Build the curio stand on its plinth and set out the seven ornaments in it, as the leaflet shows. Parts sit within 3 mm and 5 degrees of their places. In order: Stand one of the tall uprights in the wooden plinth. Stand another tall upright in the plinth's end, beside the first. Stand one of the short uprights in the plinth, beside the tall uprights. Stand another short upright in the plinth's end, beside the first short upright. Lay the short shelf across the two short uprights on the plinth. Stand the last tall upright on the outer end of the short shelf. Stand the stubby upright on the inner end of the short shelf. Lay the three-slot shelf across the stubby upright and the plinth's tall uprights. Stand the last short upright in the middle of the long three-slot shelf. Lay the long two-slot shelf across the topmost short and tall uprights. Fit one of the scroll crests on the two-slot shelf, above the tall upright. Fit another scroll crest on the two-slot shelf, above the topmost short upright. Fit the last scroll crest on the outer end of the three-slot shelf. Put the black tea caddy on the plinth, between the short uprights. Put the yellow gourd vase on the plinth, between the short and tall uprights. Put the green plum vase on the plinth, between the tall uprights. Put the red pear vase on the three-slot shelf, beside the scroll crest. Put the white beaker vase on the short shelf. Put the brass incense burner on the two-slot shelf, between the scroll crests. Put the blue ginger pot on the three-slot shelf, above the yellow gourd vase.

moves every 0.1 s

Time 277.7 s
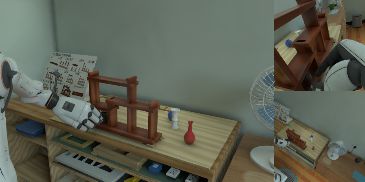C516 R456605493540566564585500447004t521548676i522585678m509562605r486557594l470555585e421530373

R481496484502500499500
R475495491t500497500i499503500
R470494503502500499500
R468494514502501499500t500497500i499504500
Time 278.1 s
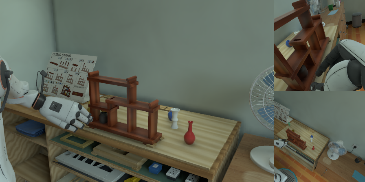C516 R445603492541563566585500447008t521545676i522587678m509562606r486557594l470555585e420530371

R468495519502501499500
R468496521503500499500t500497500i499504500
R469495521503499498500
R472495521503499498500t500497500i499503500
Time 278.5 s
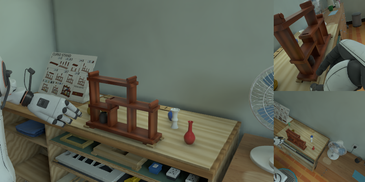C516 R431601501543560567584499446012t521542676i522590678m509562606r486557594l470555585e414532382

R481497524503499499500i500503500
R492499527503499499500t501497500i500504500
R503501531
R510503533502499499500t500497500i499503500
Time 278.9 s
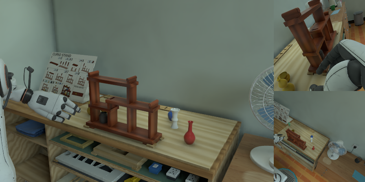C516 R429600514544557569584500446017t522539676i522593678m509562606r486557594l470555585e410536392

R513504534502499499500
R513504534502499499500i500502500
R511503530502499499500
R510503523502499499500
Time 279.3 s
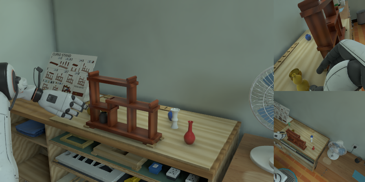C516 R433602528545555570585499447019t521538676i522595678m509562606r486557594l470555585e408542403

R507501516
R505500510
R502499505
R501499501501500500500
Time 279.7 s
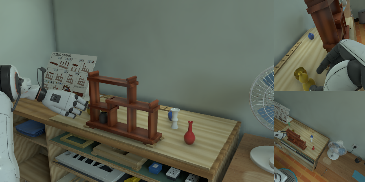C516 R435603532545554571585500447019t521538676i522595678m509562606r486557594l470555585e408544407

hold
hold
R502500500
R503501502
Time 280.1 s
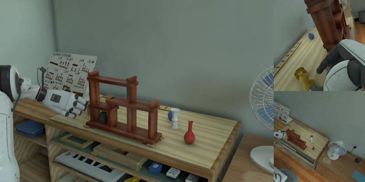C516 R435603532545554571585500447019t521538676i522595678m509562606r486557594l470555585e408544407

R504502505
R505502506
R506503508500499500500
R507504509
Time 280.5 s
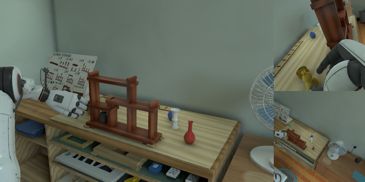C516 R437605536544554571585500447019t521538676i522595678m509562606r486557594l470555585e409545409

R508504511
R508502511
R507501508
R506499506
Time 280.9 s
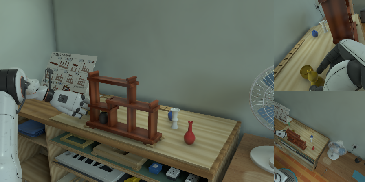C516 R441606540544554571585500447019t521538676i522595678m509562606r486557594l470555585e409548413

R504499504
R502499502
hold
hold
hold
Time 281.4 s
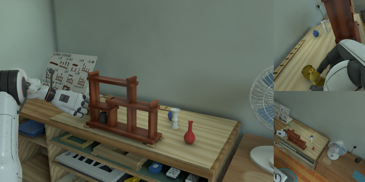C516 R441606542544554572585500448019t521538676i522595678m509562606r486557594l470555585e409549414

hold
Rt500502500i499499500
Rt500504500i499496500
R501499499
Rt500503500i500496500
Rt500503500i501495500
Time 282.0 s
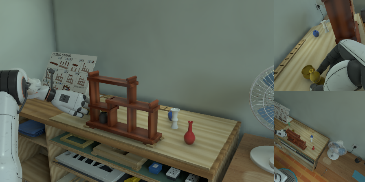C516 R441606542544554572585500448013t521542676i521592678m509561605r486557594l470555585e409549414

hold
Rt500503500i500495500
Rt500503500i500496500
Ri500495500
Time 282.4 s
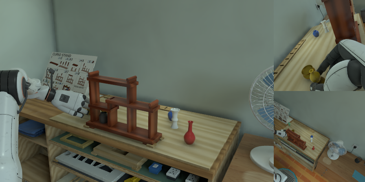C516 R441606542544554572585500448008t522544676i522587678m509561605r486557594l470555585e409549414

Rt500501500i500498499
Rt500504499i501495498m500500497r500501497l500500497
Rt500506498i501494498m500499495r500500496l501500496
Rt500507498i501494498m500500495r500500496
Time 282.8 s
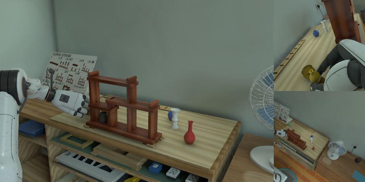C516 R441606542544554572585500448007t521545676i522586678m509561602r486557591l470555582e409549414

Rm500500495r500500496l501501496
Rt501507499i501493499m500500495r500500496
R500498499m500500496r500500496l501501496
R500497499t501507498i501493498m500500496r500501496l500501497
